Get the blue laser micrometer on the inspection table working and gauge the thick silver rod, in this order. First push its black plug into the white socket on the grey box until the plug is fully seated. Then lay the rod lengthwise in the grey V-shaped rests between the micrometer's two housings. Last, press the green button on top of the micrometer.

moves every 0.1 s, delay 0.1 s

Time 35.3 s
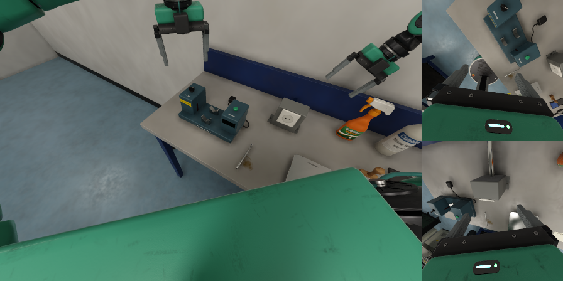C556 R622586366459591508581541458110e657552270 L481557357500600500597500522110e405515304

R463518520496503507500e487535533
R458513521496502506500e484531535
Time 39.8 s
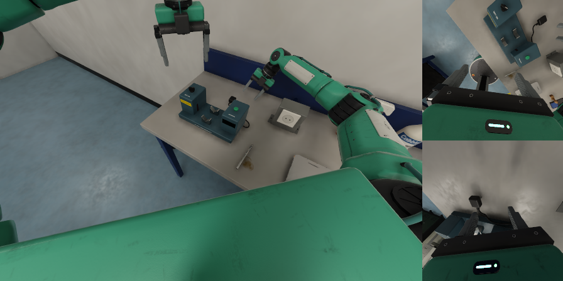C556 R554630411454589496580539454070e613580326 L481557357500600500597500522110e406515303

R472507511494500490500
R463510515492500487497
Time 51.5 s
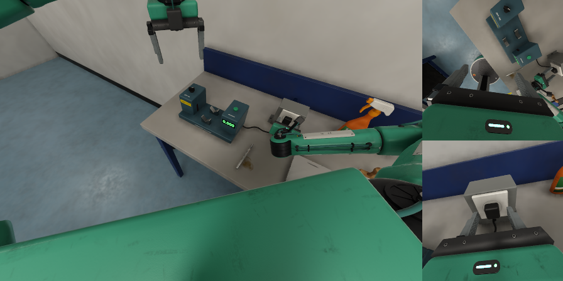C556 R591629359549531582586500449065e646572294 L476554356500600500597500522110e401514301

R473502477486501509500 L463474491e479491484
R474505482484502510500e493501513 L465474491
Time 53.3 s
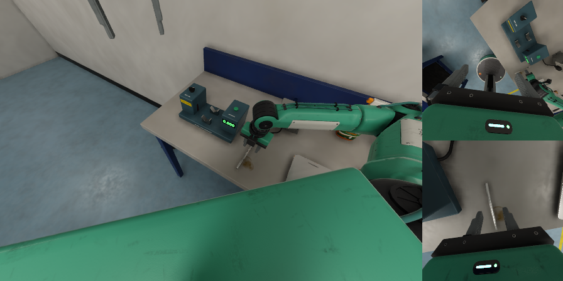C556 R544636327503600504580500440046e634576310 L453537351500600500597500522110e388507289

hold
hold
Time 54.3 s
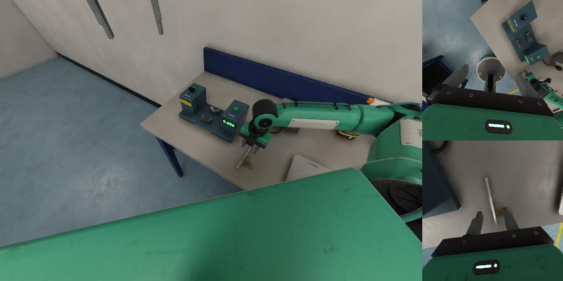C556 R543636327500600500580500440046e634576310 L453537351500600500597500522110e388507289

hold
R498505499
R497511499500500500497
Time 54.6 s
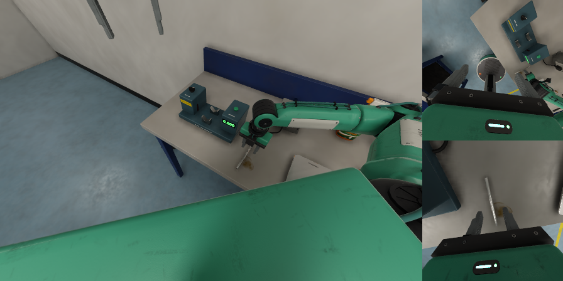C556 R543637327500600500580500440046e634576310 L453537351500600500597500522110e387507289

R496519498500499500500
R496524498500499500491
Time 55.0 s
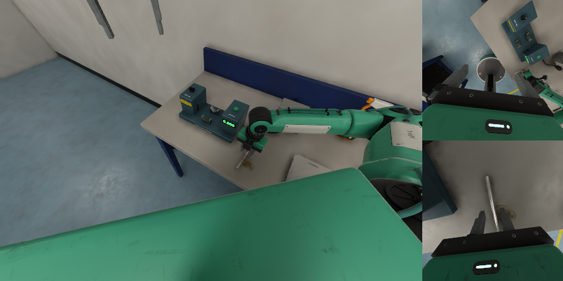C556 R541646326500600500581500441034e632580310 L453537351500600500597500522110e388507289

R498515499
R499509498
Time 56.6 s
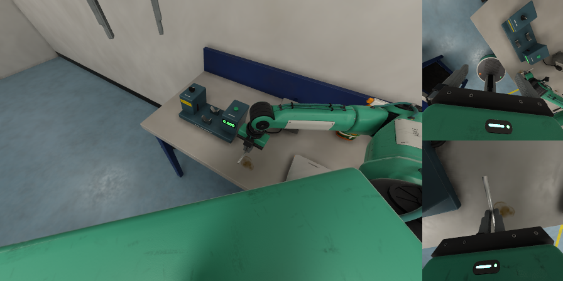C556 R541636326500600501581501442009e632577311 L453537351500600500597500522110e388507289

R494451505499499499500
R488453512
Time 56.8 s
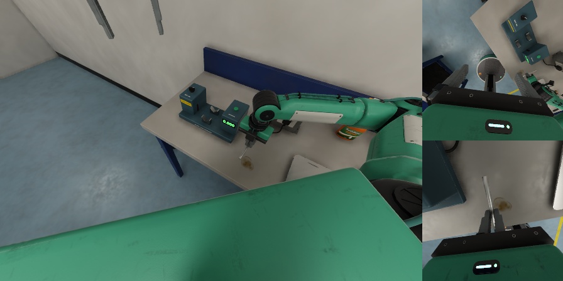C556 R540625327500600501581501442009e633573312 L453537351500600500597500522110e387507289

R479460522500499500500
R471468529500499500500
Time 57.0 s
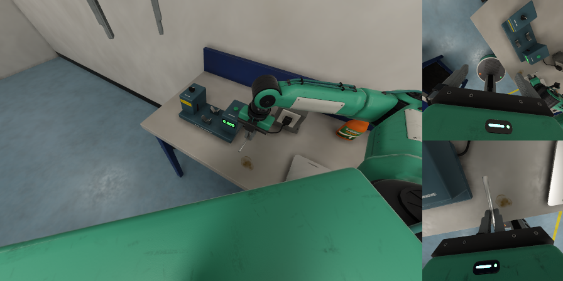C556 R538618329500600500582500443009e630570316 L453537351500600500597500522110e387507289

R466478534500499500500e463492531
R463486537501499500500
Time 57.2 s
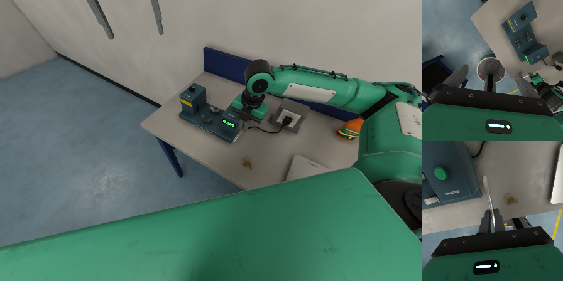C556 R533611335500600500582500443009e623568321 L453537351500600500597500522110e387507289

R462493540501499500500
R461498540501499500500
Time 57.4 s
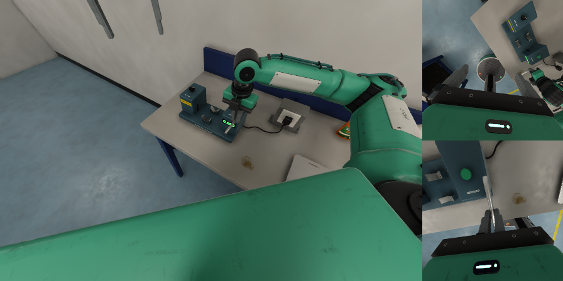C556 R525608343500600500583500444009e615567328 L453537351500600500597500522110e388507289

R461500540501499500500
R462501540501499500500
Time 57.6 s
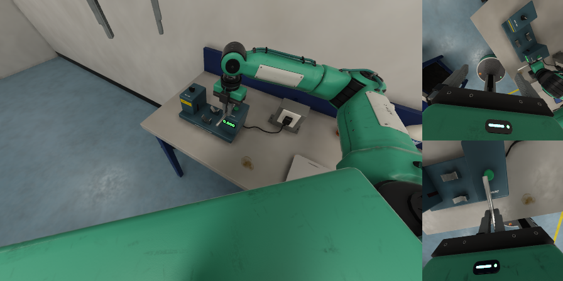C556 R515607354501600499583499445009e606567333 L453537350500600500597500522110e388507289

R463504541501499501500e459499516
R466510540501499501500e461500513
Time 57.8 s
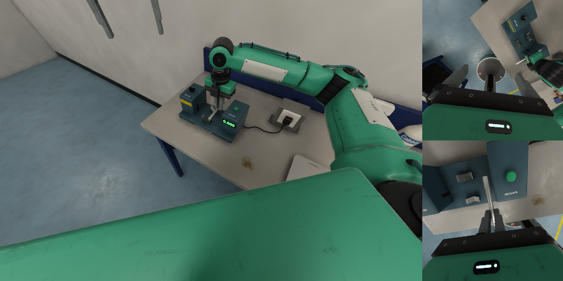C556 R509607361501600499584499445009e597567337 L453537350500600500597500522110e388507289

R476521535501499500500
R487532528
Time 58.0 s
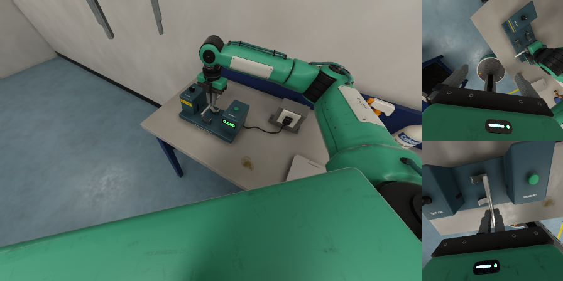C556 R501609369500600499584499446009e589567340 L453537350500600500597500522110e388507289

R498538521
R505540514
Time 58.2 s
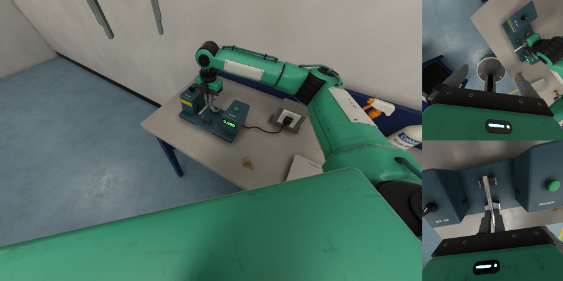C556 R498618377501600499584499446009e584569341 L453537350500600500597500522110e388507289

R507533508501499501500
R506522505
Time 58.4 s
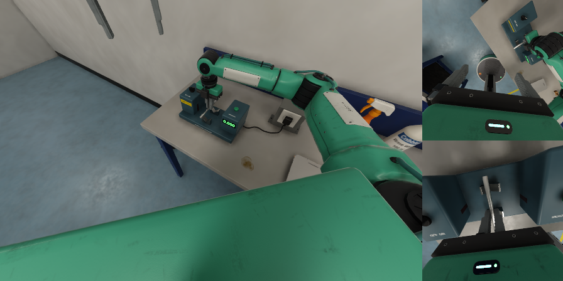C556 R499626380500600499584499446009e583573340 L453537350500600500597500522110e388507289

R503510502501500500500
R501503500
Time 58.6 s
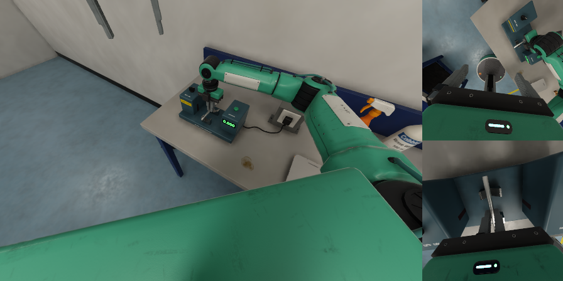C556 R500630381500600500585500447009e583576340 L453537350500600500597500522110e388507289

hold
hold
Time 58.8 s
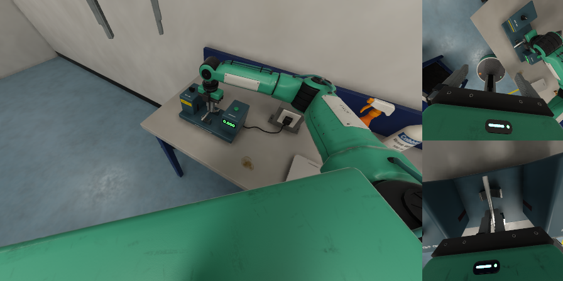C556 R500630381500600500585500447009e583576340 L453537350500600500597500522110e388507289

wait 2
R501498499
R502498498
hold
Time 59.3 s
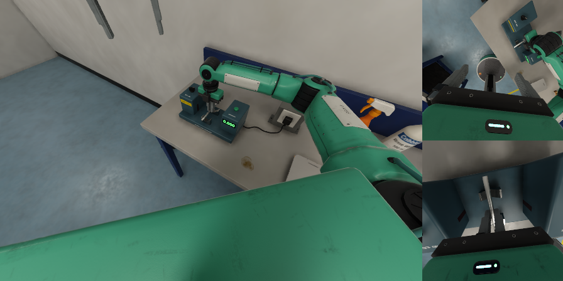C556 R500630381500600500584500447009e584576340 L453537350500600500597500522110e388507289

hold
hold
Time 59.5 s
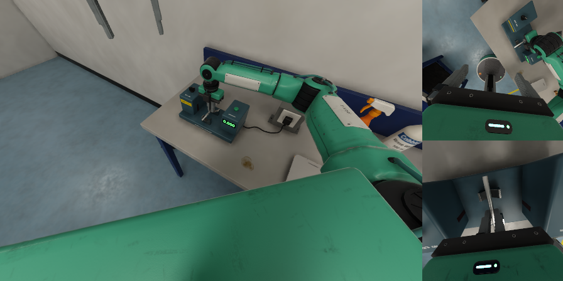C556 R500630381500600500584500446009e584576339 L453537350500600500597500522110e388507289

R499502498
R498506498
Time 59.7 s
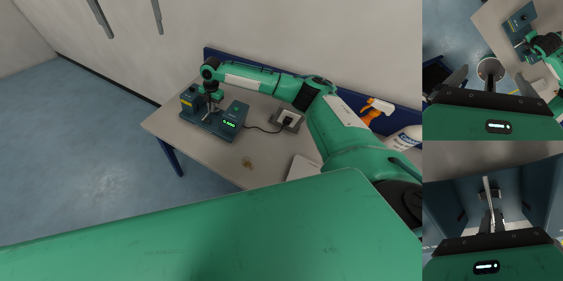C556 R500630381500600500584500446009e584576339 L453537350500600500597500522110e388507289

R498512496
R498516496e495506500
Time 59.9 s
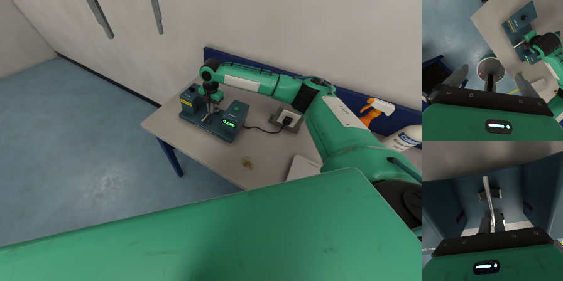C556 R500632381500600500585500447009e584577339 L453537350500600500597500522110e388507289

R499516496e496505500
R499512498
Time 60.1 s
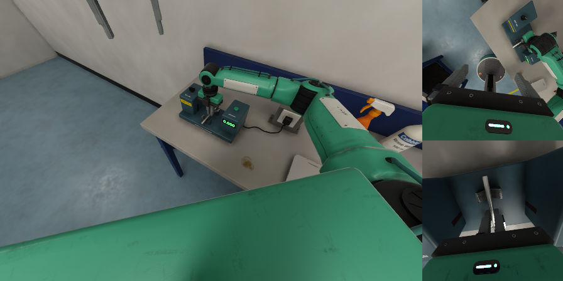C556 R499636380500600500585500447009e583578339 L453537350500600500597500522110e388507289

R500508498
R500505499500501500523
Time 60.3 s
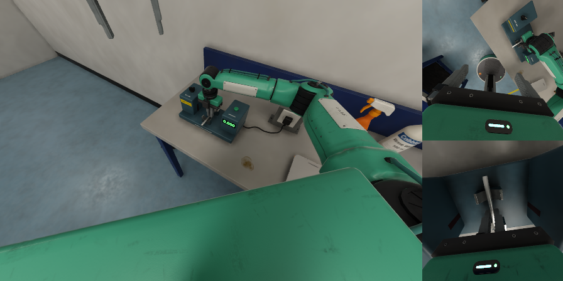C556 R499639380500600500584500446009e583579339 L453537350500600500597500522110e388507289

hold
R500504499500500500500
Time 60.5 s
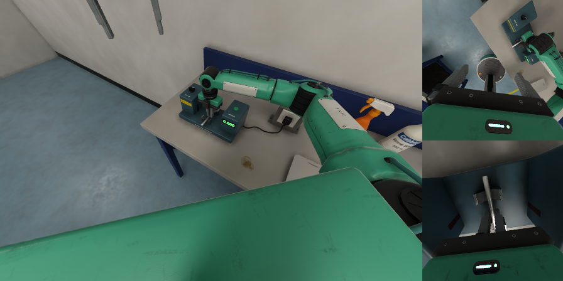C556 R499639380500600500584500446021e583580339 L453537350500600500597500522110e388507289

hold
hold
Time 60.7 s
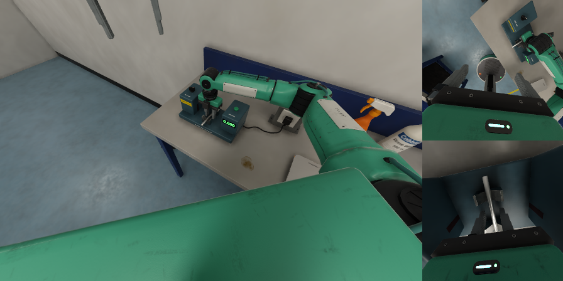C556 R499640380500600500584500446032e583580339 L453537350500600500597500522110e388507289

hold
hold
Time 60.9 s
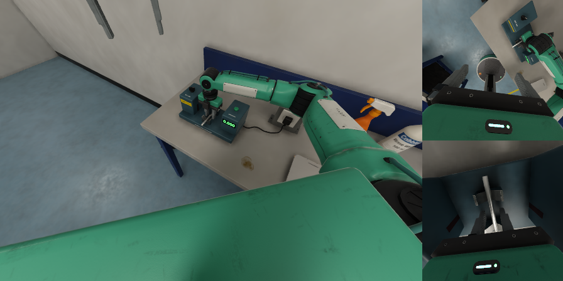C556 R499640380500600500584500446032e583580339 L453537350500600500597500522110e388507289

R500491499
R500482499500500500496
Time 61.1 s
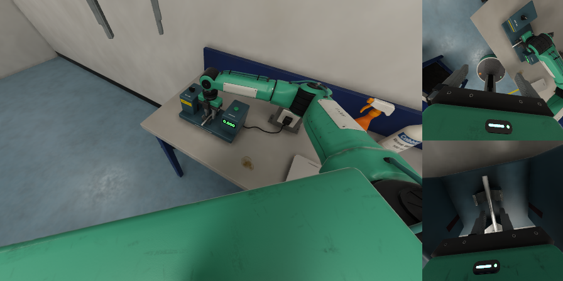C556 R499640380500600500584500446032e583580339 L453537350500600500597500522110e388507289

R500467499
R500456499500500500492 L500499498
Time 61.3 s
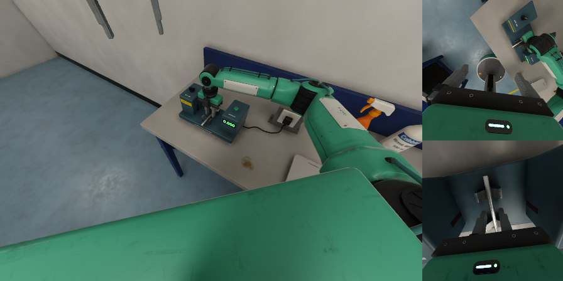C556 R499637379500600500584500446028e583579339 L453537350500600500597500522110e388507289

R501449499e500475505
R505450497500500500492
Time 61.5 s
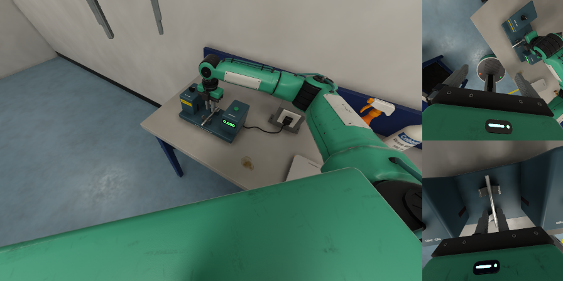C556 R499625379500600500584500446020e584575340 L453537350500600500597500522110e388507289

R517456493
R529467487499500500496
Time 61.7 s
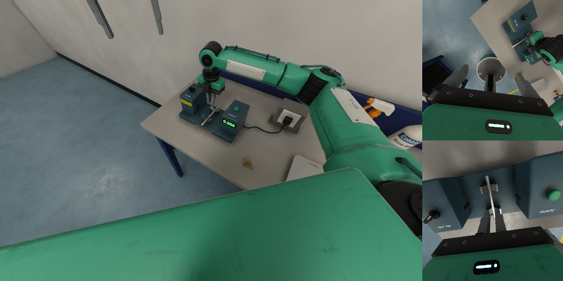C556 R501614379499600500584501446012e585569340 L453537350500600500597500522110e388507289

R541481484
R546493481500500500494
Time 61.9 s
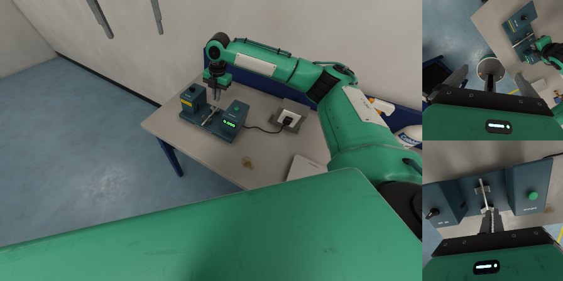C556 R508608376499600500584501446006e591567339 L453537350500600500597500522110e388507289

R547500480
R543502482
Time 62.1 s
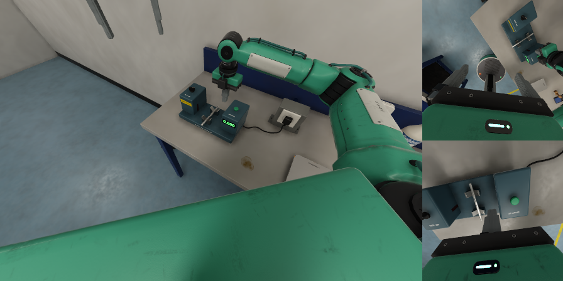C556 R518608372499600501584501446000e600566336 L453537350500600500597500522110e387507289

R530503487e525500486
R516503492e514498492
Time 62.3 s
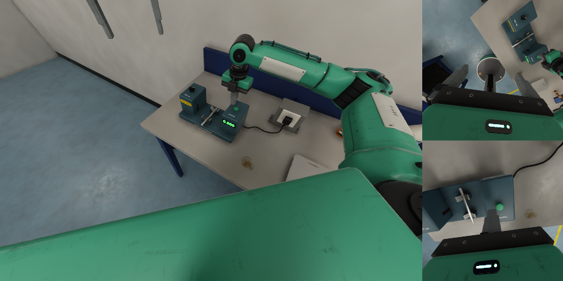C556 R527608369499600501584501446000e609567331 L453537350500600500597500522110e387507289

R505502496
hold
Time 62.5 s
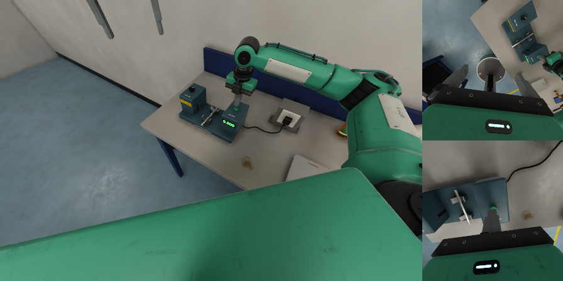C556 R529609368499600500584501446000e613566329 L453537350500600500597500522110e387507289

hold
hold
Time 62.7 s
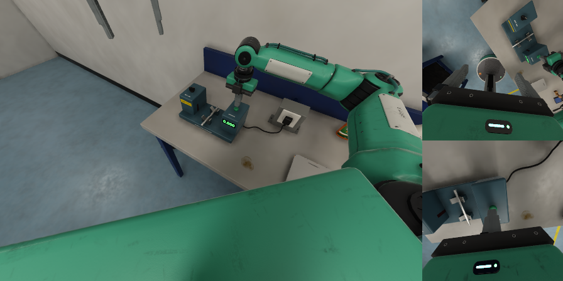C556 R529609368500600500584500446000e614566329 L453537350500600500597500522110e388507289

hold
hold
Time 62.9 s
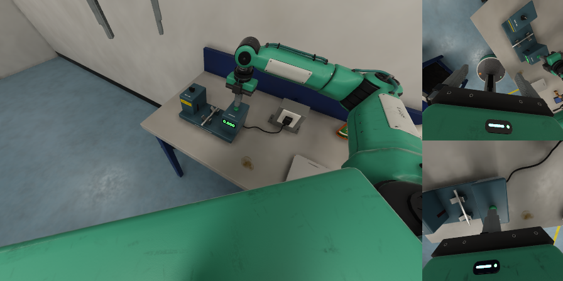C556 R529609368500600500584500446000e614566329 L453537350500600500597500522110e388507289

hold
R498499499
hold
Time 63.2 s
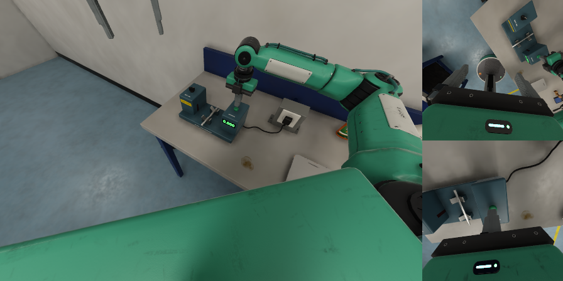C556 R529609368500600500584500446000e613566329 L453537350500600500597500522110e388507289

hold
hold
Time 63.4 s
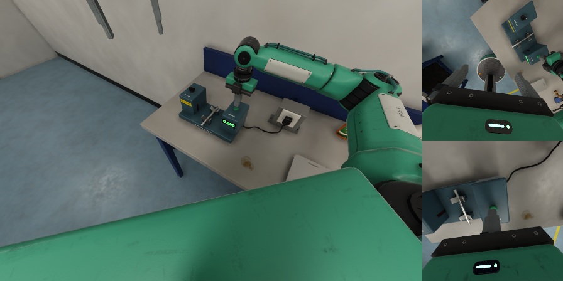C556 R529609368500600500584500446000e613566329 L453537350500600500597500522110e388507289

R500501499
R500505499
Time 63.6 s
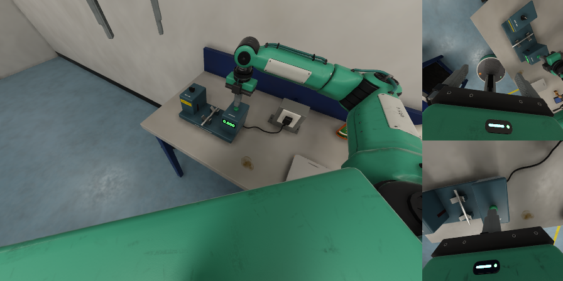C556 R529609368500600500584500446000e613566329 L453537350500600500597500522110e388507289

R500510498
R501513498
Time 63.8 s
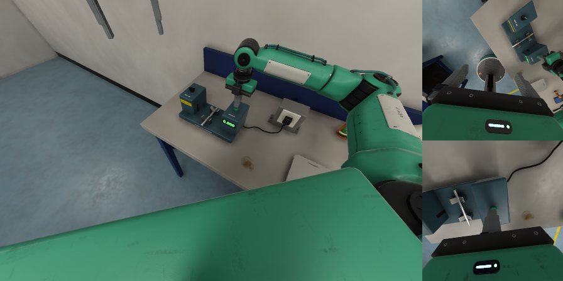C556 R529611368500600500584500446000e613567329 L453537350500600500597500522110e388507289

R501511498
R500507499
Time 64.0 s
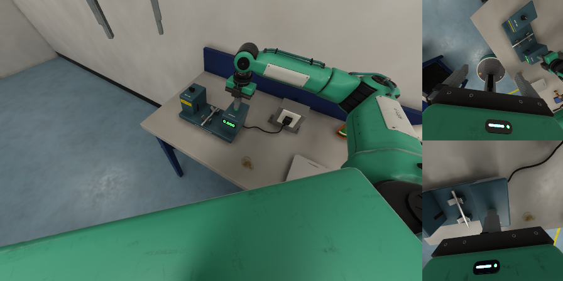C556 R529614368500600500584500446000e614568329 L453537350500600500597500522110e388507289

hold
hold
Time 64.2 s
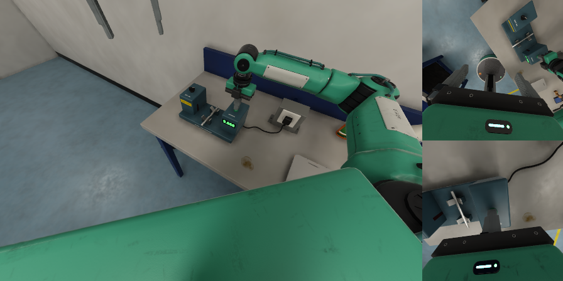C556 R529615368499600500584501446000e614569329 L453537350500600500597500522110e388507289

hold
hold
hold
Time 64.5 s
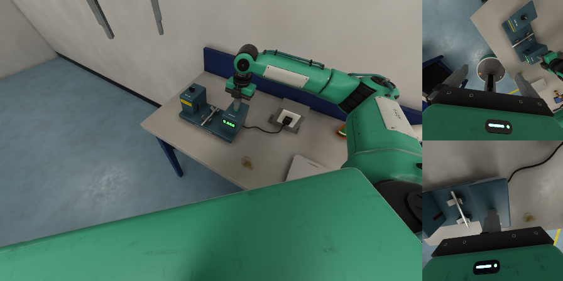C556 R529615368500600500584501446000e614569329 L453537351500600500597500522110e388507289

R500497499
R500488499500500499532
R499474497
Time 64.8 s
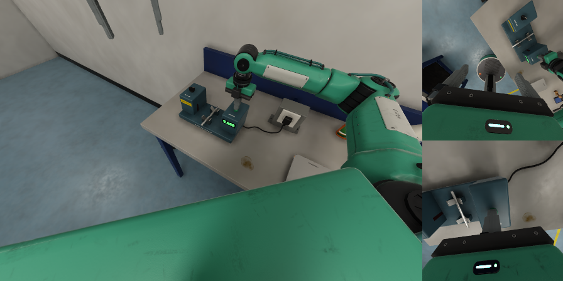C556 R529614368500600500584500446000e614569329 L453537351500600500597500522110e388507289

R497461495500500500540
R495455493500500500540
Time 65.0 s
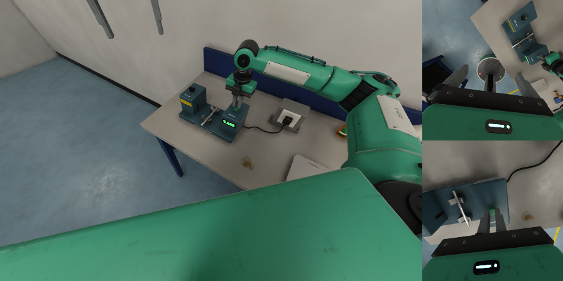C556 R529610368500600500584500446023e613567329 L453537350500600500597500522110e388507289

R495458492500500500540e495481505
R496468494500500500540e495483504
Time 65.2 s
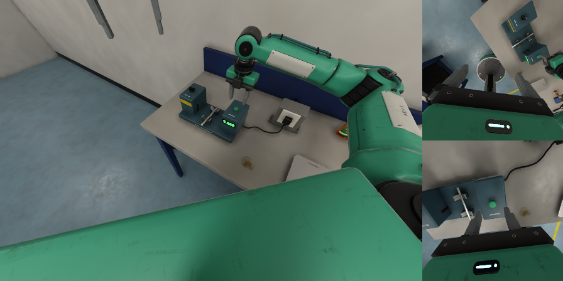C556 R528600366500600500584500446062e612563330 L453537350500600500597500522110e387507289

R497479496500500500529e496484503
R498490497
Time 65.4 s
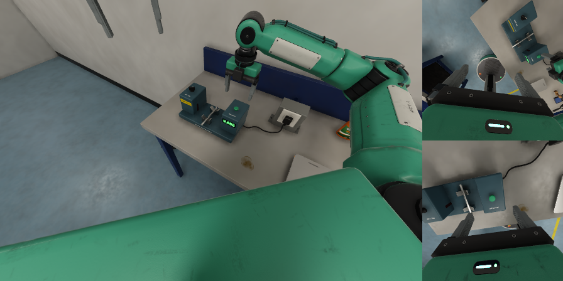C556 R528593365500600500584500446101e612559331 L453537350500600500597500522110e388507289

R500497498
hold
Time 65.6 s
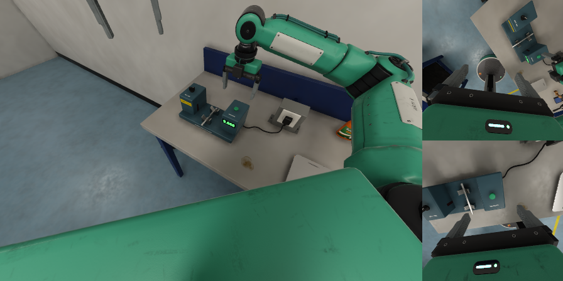C556 R527590365500600500584500446110e612556331 L453537350500600500597500522110e388507289

hold
hold
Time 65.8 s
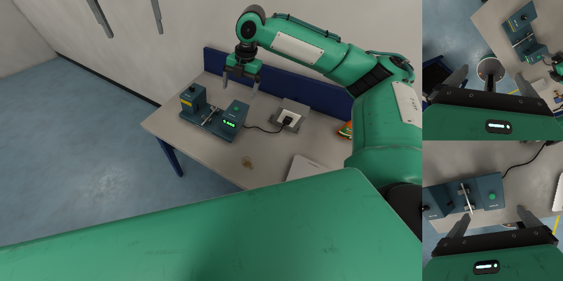C556 R527590365500600500584500446110e612556331 L453537350500600500597500522110e388507289

hold
hold
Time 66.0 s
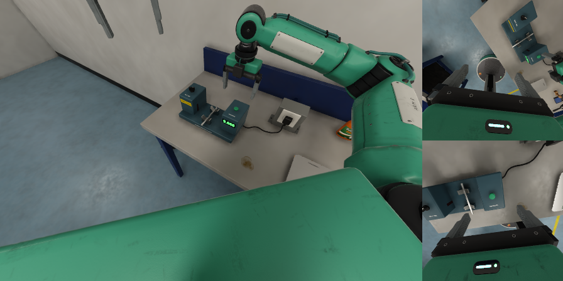C556 R527590365500600500584500446110e612556331 L453537350500600500597500522110e388507289

hold
hold
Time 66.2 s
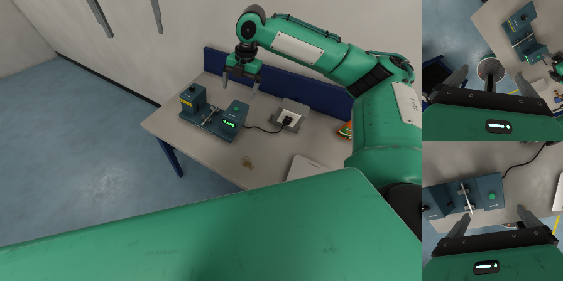C556 R527590365500600500584500446110e612556331 L453537350500600500597500522110e388507289

hold
hold
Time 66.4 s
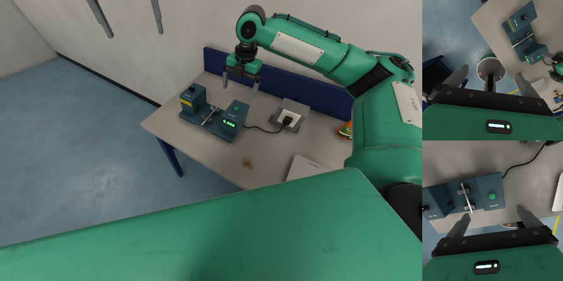C556 R527590365500600500584500446110e612556331 L453537350500600500597500522110e388507289

hold
hold
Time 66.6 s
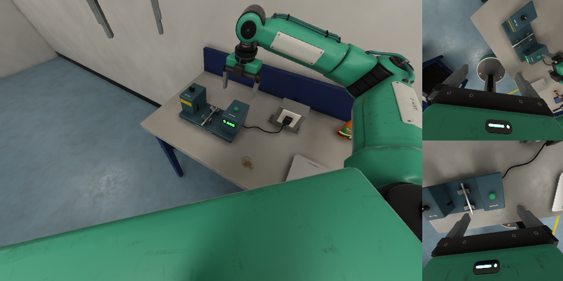C556 R527590365500600500584500446110e612556331 L453537350500600500597500522110e388507289

done
